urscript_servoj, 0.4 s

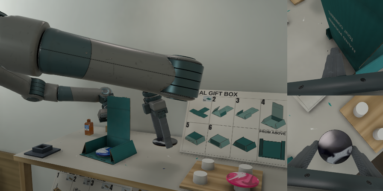R joints 75 38 -84 102 -117 90 -87, 654 -218 104, 22 -12 -97, -48 -87 0, 93. L joints 59 27 -67 68 105 -71 104, 666 58 41, -16 -69 -71, -97 22 0, 0. Torso joints 747. Base. Camera -81 -884 421, 68 72 -15, 73 -69 -1
servoj([1.3055, 0.6563, -1.4746, 1.7866, -2.0476, 1.5667, -1.5098]) # right
rq_move(69) # right
servoj([1.0226, 0.4732, -1.1699, 1.1791, 1.8347, -1.2375, 1.8076]) # left
rq_move(255) # left
set_torso([0.747])
set_base([0.000, 0.000, 0.0000])

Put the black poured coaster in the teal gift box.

servoj([1.2912, 0.4158, -1.5010, 1.8736, -2.0694, 1.6816, -1.2609]) # right
rq_move(84) # right
rq_move(254) # left
set_base([0.000, 0.000, -0.0003])
